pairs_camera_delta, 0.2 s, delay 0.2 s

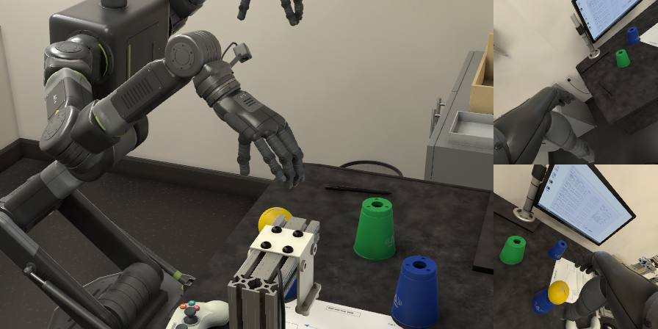R 38 11 1207, 14 92 37, 81 11 -58, 86, tips 15 -4 125, 21 97 126, 4 97 125, -12 98 122, -28 98 106. L 44 -309 1588, 2 89 45, -93 -15 35, 96, tips 15 12 123, 21 -106 124, 4 -106 125, -13 -107 122, -28 -104 102. Camera 767, -2 -89 -45

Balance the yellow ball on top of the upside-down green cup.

R: position x=+11 y=+18 z=-2 rotation rx=-0.9 ry=+2.2 rz=-0.4 thumb thumb_x=+0 thumb_y=+0 thumb_z=+0 index index_x=+0 index_y=+0 index_z=+0 middle middle_x=+0 middle_y=+0 middle_z=+0 ring ring_x=+0 ring_y=+0 ring_z=+0 little little_x=+0 little_y=+0 little_z=+0 | L: position x=+0 y=+0 z=+0 rotation rx=-0.1 ry=+0.0 rz=+0.0
